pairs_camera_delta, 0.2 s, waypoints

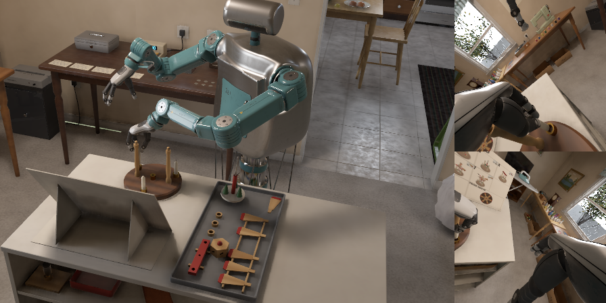R -432 -213 2060, -6 85 53, -83 25 -50, 96, tips 15 -12 123, 21 106 124, 4 106 125. L -344 -9 1969, -12 86 49, 99 14 0, 2, tips 16 -37 124, 21 -50 125, 4 -58 125. Base. Camera 1157, 6 -85 -53

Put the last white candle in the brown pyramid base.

R: position x=+0 y=+0 z=+0 | L: position x=-3 y=+12 z=+6 rotation rx=+0.3 ry=-0.5 rz=+0.4 grip=-2 thumb thumb_x=+0 thumb_y=-9 thumb_z=-3 index index_x=+0 index_y=+3 index_z=-1 middle middle_x=+0 middle_y=+7 middle_z=-3 | base forward=+0 left=+0 turn_left=+0.0
